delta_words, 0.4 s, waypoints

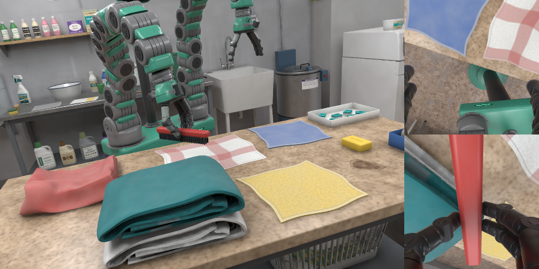R -93 274 841, 19 98 -11, 53 -1 85, 19, tips 0 -19 145, 12 17 147, -12 17 147. L 165 127 1294, 0 100 0, -85 0 -53, 126, tips 0 75 145, 12 -74 147, -12 -74 147. Camera 474, -4 33 94, 99 12 0

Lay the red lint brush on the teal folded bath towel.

R left 36 down 2 near 119 cw 18 close 14t500515494i500488496m500488496 L right 0 tipaway 0
